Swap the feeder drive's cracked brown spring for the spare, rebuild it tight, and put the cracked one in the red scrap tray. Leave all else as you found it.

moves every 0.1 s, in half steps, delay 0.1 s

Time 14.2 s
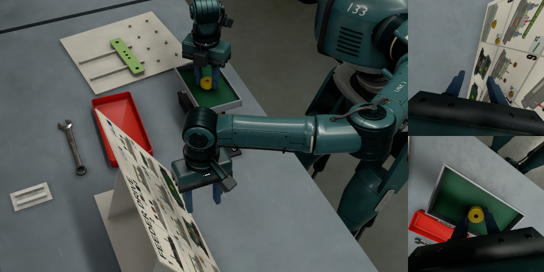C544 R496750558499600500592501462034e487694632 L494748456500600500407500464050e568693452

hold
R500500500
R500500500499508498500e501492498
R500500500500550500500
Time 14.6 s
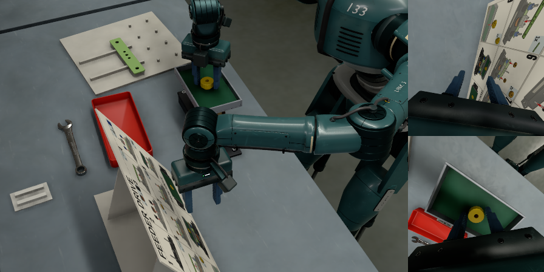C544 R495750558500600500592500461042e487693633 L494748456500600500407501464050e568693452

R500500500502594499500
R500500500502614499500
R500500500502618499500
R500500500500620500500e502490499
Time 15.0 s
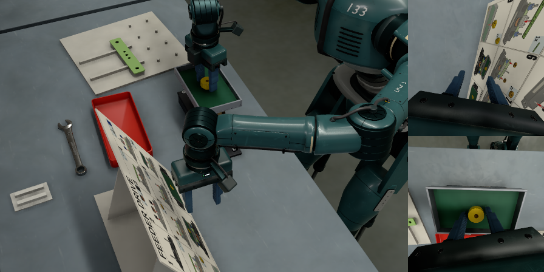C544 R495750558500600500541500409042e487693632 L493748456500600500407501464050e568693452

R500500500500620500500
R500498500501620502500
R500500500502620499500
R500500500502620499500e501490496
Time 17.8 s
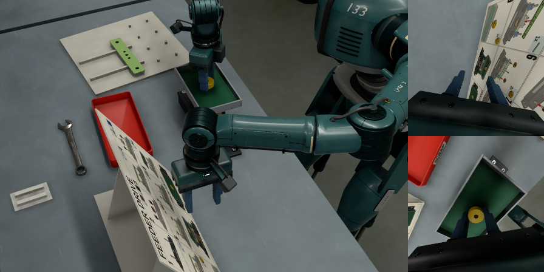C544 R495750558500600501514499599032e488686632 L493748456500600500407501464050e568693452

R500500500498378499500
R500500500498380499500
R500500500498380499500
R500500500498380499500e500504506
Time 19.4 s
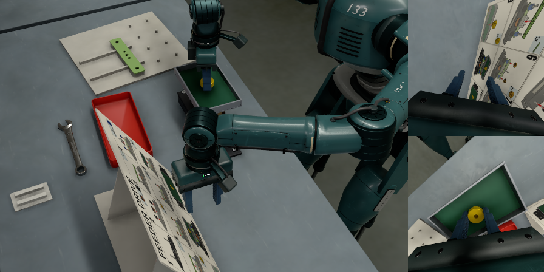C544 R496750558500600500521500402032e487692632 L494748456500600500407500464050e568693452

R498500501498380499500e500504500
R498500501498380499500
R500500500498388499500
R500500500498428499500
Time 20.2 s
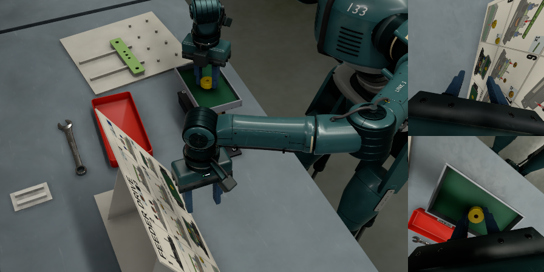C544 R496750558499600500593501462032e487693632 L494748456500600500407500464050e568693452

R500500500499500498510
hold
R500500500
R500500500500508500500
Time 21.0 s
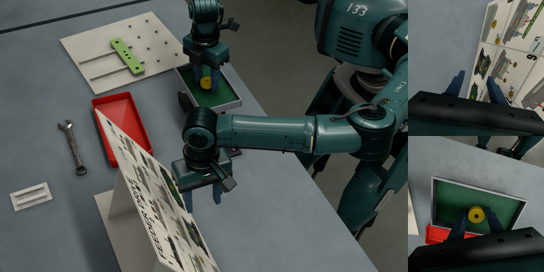C544 R495750558500600500559500419042e487692633 L494748456500600500407501464050e568693452

R500500500502620499500e501492496
R500500500502620499500
R500498500501620502500
R500500500501620502500
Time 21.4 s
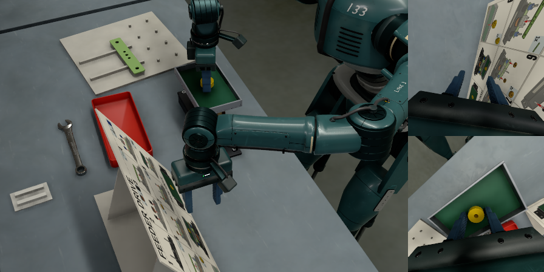C544 R495750558500600500476500403042e488691632 L494748456500600500407501464050e568693452

R500500500500620500500e502490499
R500500500500620500500
R500500500502620499500
R500500500502620499500
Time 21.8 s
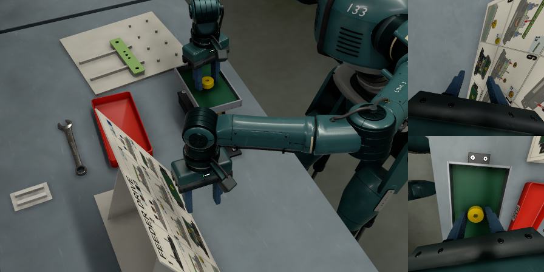C544 R495750558500600500410500456042e488690632 L494748456500600500407500464050e568693452

R500500500500620500500e502490499
R500500500501620502500
R500500500502620499500
R500500500502620499500
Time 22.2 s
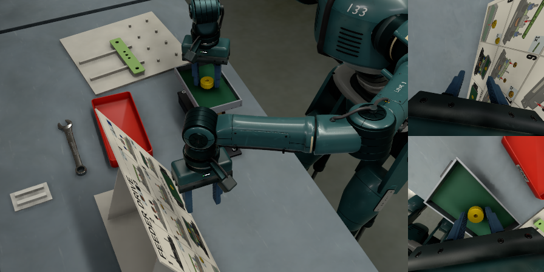C544 R496750558500600500408500540042e488688632 L494748456500600500407500464050e568693452

R500500500500620500500e502488499
R500500500501620502500
R500500500502620499500
R500500500502620499500
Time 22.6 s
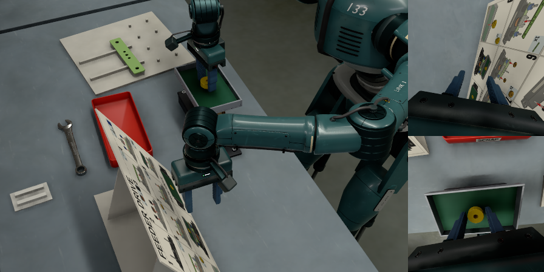C544 R495750558500600500472500596042e488686632 L494748456500600500407500464050e568693452

R500500500502620499500e502490499
R502500499502620499500
R500500500502620499500
R499498498501612502460
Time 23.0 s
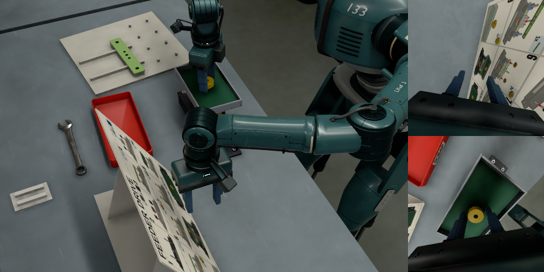C544 R496750558501600500555500583042e489685632 L494748456500600500407501464050e568693452

R500500500501572502460
R500500500500528500460e502490499
R500500500500504500466
R500500500500492500500
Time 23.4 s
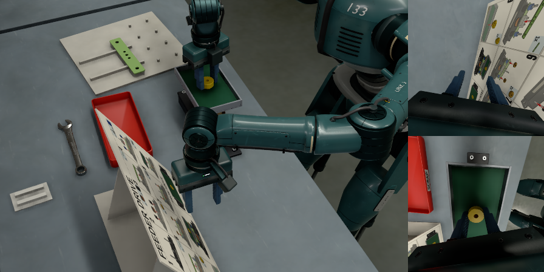C544 R496750558500600500579500561032e489683632 L494748456500600500407500464050e568693452

R500500500500450500500
R500500500500406500500
R500500500500382500500
R500500500500378500500
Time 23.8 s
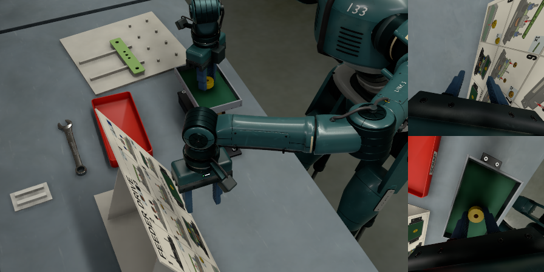C544 R496750558500600500534500594032e488685632 L493748456500600500407500464050e568693452

R500500500498378499500e499508504
R500500500498376499500
R500500500498376499500
R500500500498378499500
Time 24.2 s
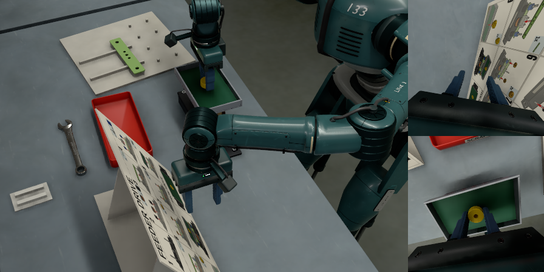C544 R496750558500600501448499585032e488687632 L494748456500600500407501464050e568693452

R500500500498378499500e500504500
R500500500498376499500
R500500500498378499500
R500500500497378497500
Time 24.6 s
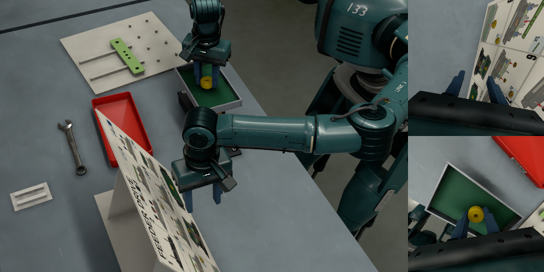C544 R496750558499600500401499514032e488688632 L494748456500600500407500464050e568693452

R500500500499376496500e499508504
R500500500499384498500
R500500500499426498500
hold
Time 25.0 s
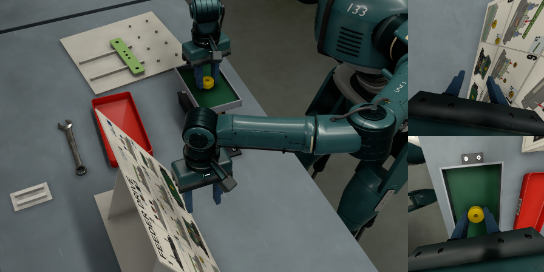C544 R496750558499600500419499442032e488690632 L494748456500600500407501464050e568693452

hold
hold
R500500500499450498500
R500500500499400498500e500502500
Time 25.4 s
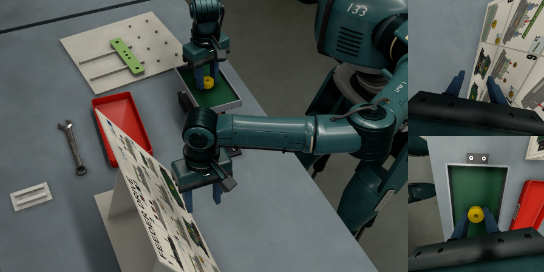C544 R496750558499600500428499431032e488690633 L494748456500600500407500464050e568693452

R500500500499378498500
R500500500500378500500
R500500500500378500500
R500500500499378498500e499502498
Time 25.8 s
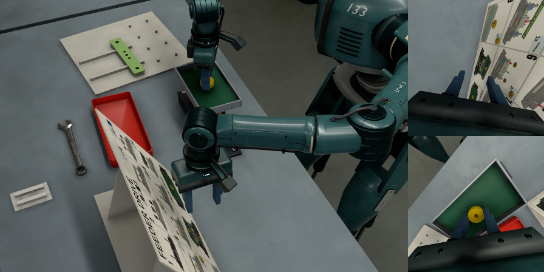C544 R496750558500600500508500400032e487692632 L493748456500600500407501464050e568693452

R500500500499376498500
R500500500498380499500
R500500500498394499500
R500500500498414499500
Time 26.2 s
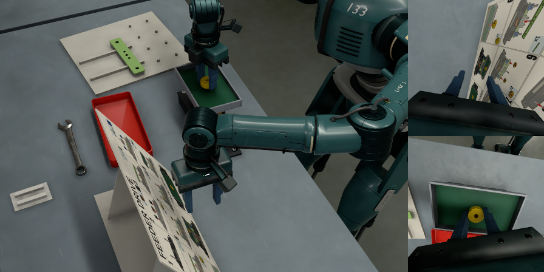C544 R496750558500600500580501439032e487693632 L494748456500600500407500464050e568693452

R500500500498444499500
R500500500499474498514
R500500500499492498510
hold
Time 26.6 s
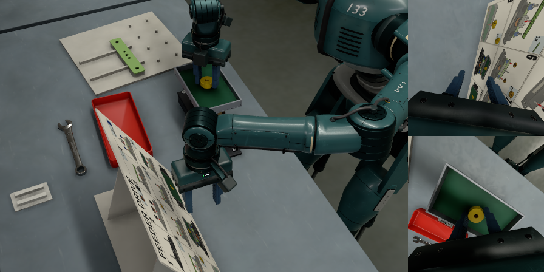C544 R495750558500600501593500462044e487694632 L493748456500600500407501464050e568693452

R500500500
R500500500500508500500
R500500500500548500500e501492498
R500500500500592500500
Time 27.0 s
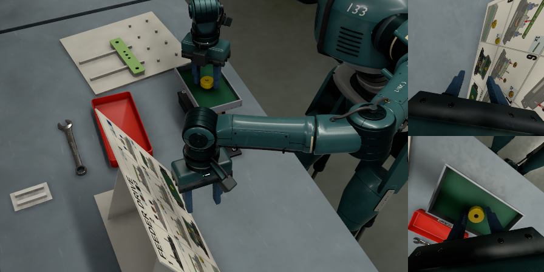C544 R495750558500600500587500450042e487693632 L493748456500600500407501464050e568693452

R500500500500616500500
R500500500502620499500
R500500500502620499500e501490496
R500500500502620499500
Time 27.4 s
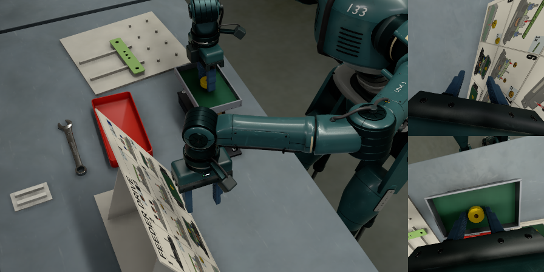C544 R495750558500600500519500402042e487692632 L493748456500600500407500464050e568693452

R500500500501620502500
R500500500501620502500
R500500500500620500500e502490499
R500500500500620500500
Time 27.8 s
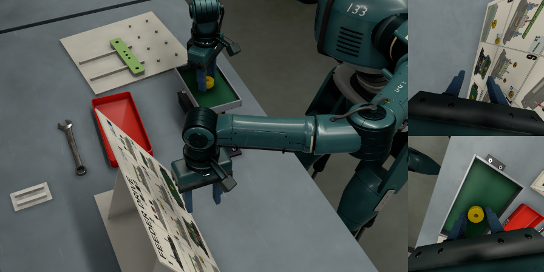C544 R495750558500600500437500422042e488690632 L493748456500600500407501464050e568693452

R500500500502620499500
R500500500502620499500
R500500500502620499500e501488498
R500500500500620500500
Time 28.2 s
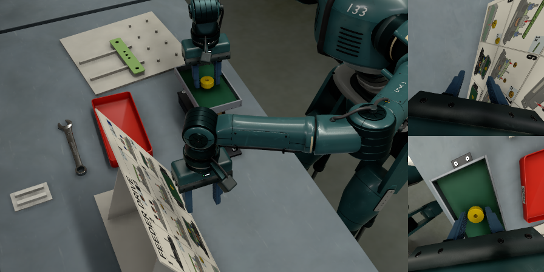C544 R495750558500600500400500498042e488689632 L493748456500600500407501464050e568693452

R500500500501620502500
R500500500502620501500
R500500500502620499500
R500500500500620500500e502488501
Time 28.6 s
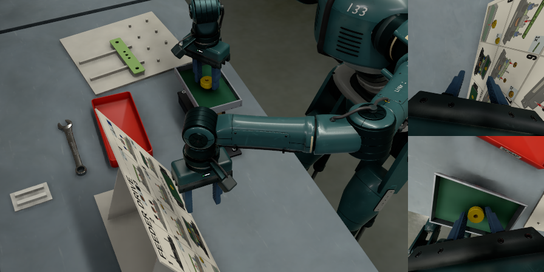C544 R496750558500600500434500575042e488688632 L493748456500600500407500464050e568693452

R500500500500620500500
R500500500502620499500
R500500500502620499500
R500500500502620501500e501488498
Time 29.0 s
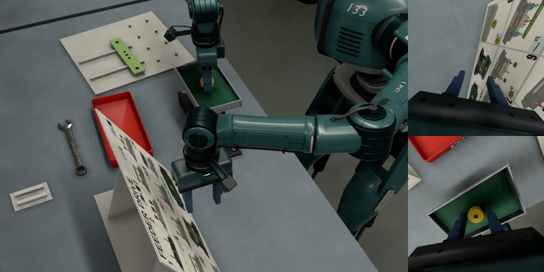C544 R495750558500600500515500599042e488686632 L494748456500600500407501464050e568693452

R500500500502620499500
R500500500500612500460
R500500500500572500460
R500500500500528500460
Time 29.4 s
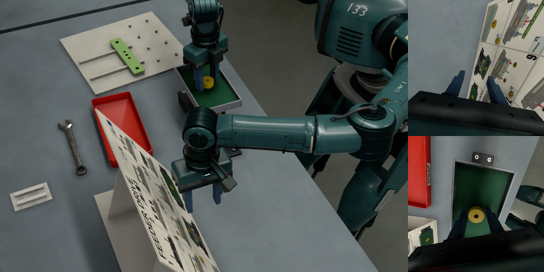C544 R495750558500600500578500563033e489684632 L493748456500600500407500464050e568693452

R499500498500504500467
hold
hold
R500500500500450500500e501494498
R500500500500400500500
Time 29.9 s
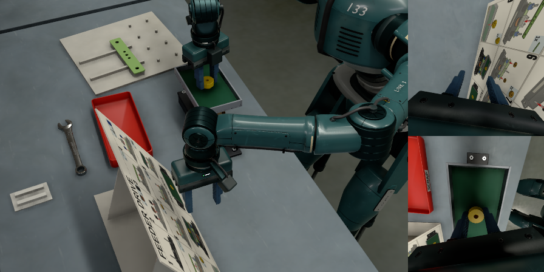C544 R495750558500600500577500564032e489684632 L494748456500600500407500464050e568693452

R500500500500378500500
R500500500498378501500
R500500500498378501500
R500500500498378501500
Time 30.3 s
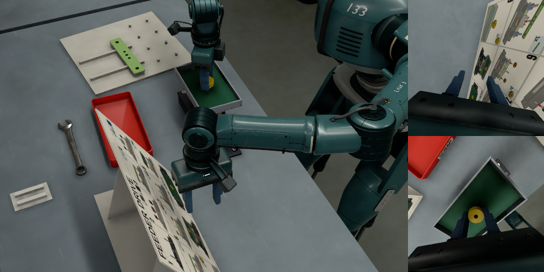C544 R495750558500600500501500600032e488686632 L494748456500600500407501464050e568693452

R500500500498376499500e499506504
R500500500498376499500
R500500500498378499500
R500500500498378499500
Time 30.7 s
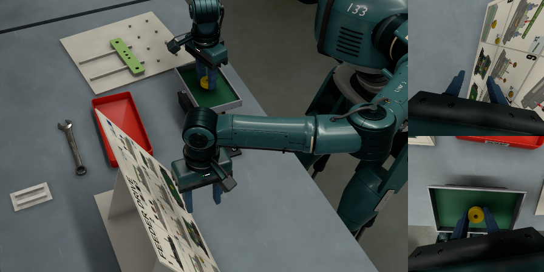C544 R495750558499600501423499564032e488688632 L494748456500600500407500464050e568693452

R500498500498376499500e500506506
R500498500498378499500
R500500500499376498500
R500498500499376498500
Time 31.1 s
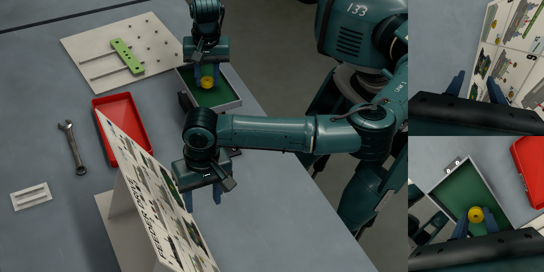C544 R496750558499600500402499480032e488690632 L494748456500600500407501464050e568693452

R498498501499376498500e500502500
R498498501499378498500
R498498501500378500500
R498498501500376500500
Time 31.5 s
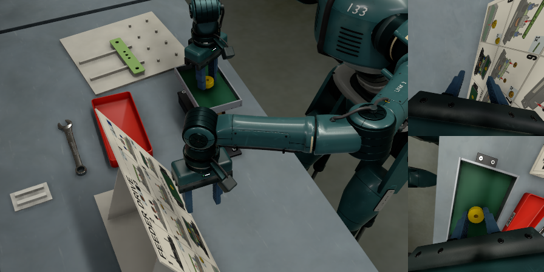C544 R496750558500600500454500411032e488691632 L494748456500600500407500464050e568693452

R498500501500376500500e499502498
R498500501498378501500
R498500501498378499500
R498500501498380499500
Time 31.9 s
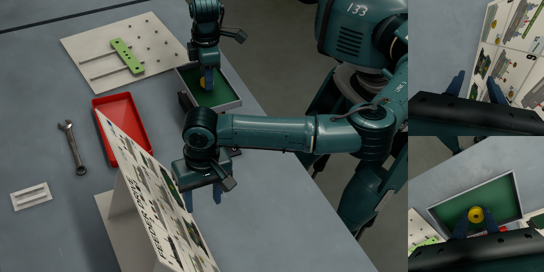C544 R496750558500600500540500408032e487692632 L494748456500600500407500464050e568693452

R498500501498392499500
R498500499498412501500e500502500
R499500498500446500500
R499500498499474498514
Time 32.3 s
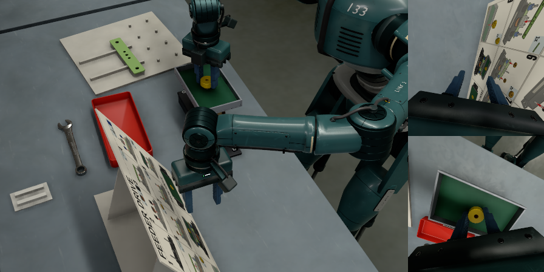C544 R496750558500600500590500457032e487693632 L494748456500600500407500464050e568693452

R500500500499492498510
hold
R500500500
R500500500500508500500
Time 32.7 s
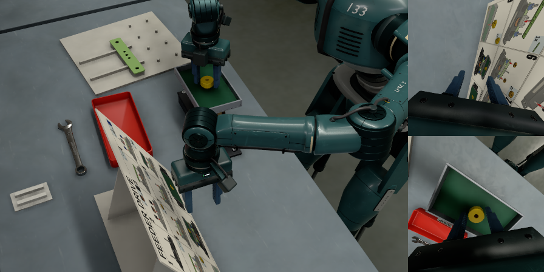C544 R496749558500600500593500462042e487693632 L493748456500600500407501464050e568693452

R500500500500548500500
R500500500501592502500
R500500500501616502500e501490498
R500500500502620499500
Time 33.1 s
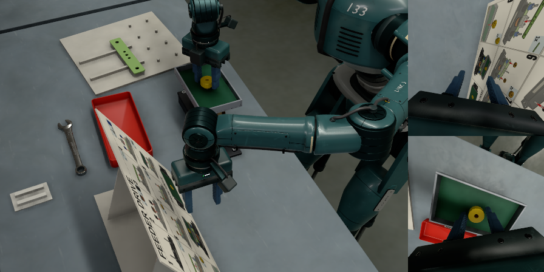C544 R495749558500600500568500426042e487692632 L493748456500600500407501464050e568693452

R500500500502620499500
R500500500500620500500
R500500500500620500500e502490499
R500500500500620500500
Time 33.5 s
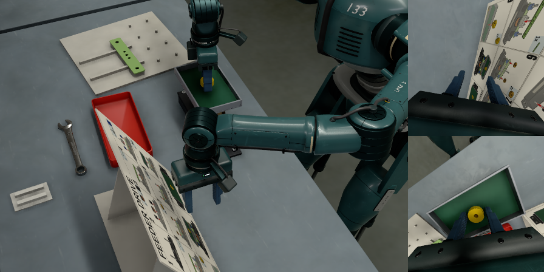C544 R495750558500600500487500401042e488691633 L493748456500600500407501464050e568693452

R500500500502620499500
R500500500502620499500
R500500500502620499500e501488498
R500500500501620502500
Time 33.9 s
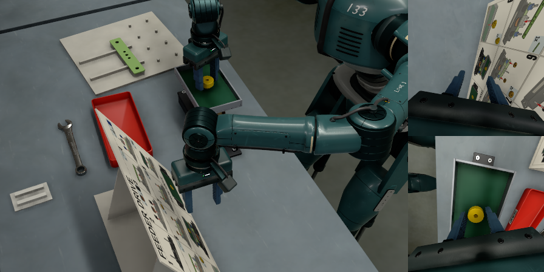C544 R495750558500600500416500446042e488690632 L493748456500600500407500464050e568693452

R500498500501620502500
R500500500500622500500
R500500500502622499500
R500500500502620499500e501488498
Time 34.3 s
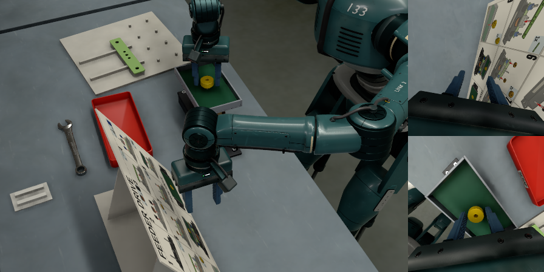C544 R495750558500600500405500530042e488688632 L493748456500600500407500464050e568693452

R500500500502620499500
R500500500500620500500
R500500500500620500500
R500500500502620501500e502486499
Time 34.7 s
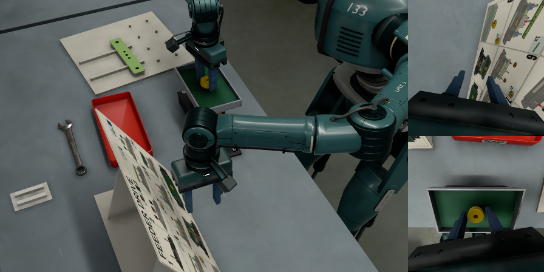C544 R495750558500600500462500592042e488687632 L493748456500600500407500464050e568693452

R500500500502620499500
R500500500502620499500
R500500500502620499500
R499500498502612499460e502486499
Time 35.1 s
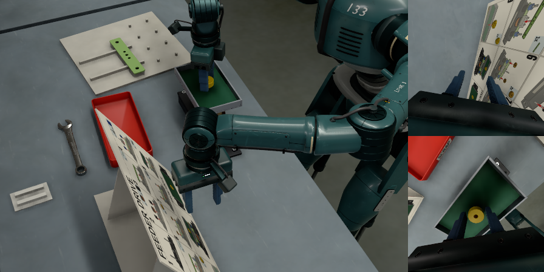C544 R495750558500600500546500589042e489685632 L494748456500600500407501464050e568693452

R499500498500572500460
R502500499500528500461
hold
R499500498500490500500
